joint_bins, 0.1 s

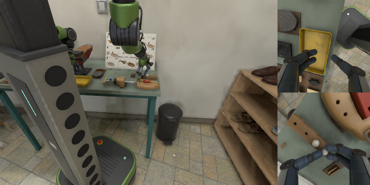R joints -24 2 71 -36 -43 -123, 489 -87 825, 3 0 -100, -98 22 -3, 6, tips 0 -11 129, 12 12 130, -12 12 131. L joints 10 -42 114 11 -101 20, 148 221 882, 15 8 -98, -85 -50 -17, 36, tips 0 27 145, 12 -25 146, -12 -26 146. Torso joints 815. Base. Camera -292 -503 1265, 72 42 -56, 52 -86 2

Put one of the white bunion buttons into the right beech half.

128 127 129 128 128 127 0 128 128 128 128 128 128 128 128 128 128 128 128 128 128 128 72 128 128 128 128 128 128 128 128 128 128 128 128 128
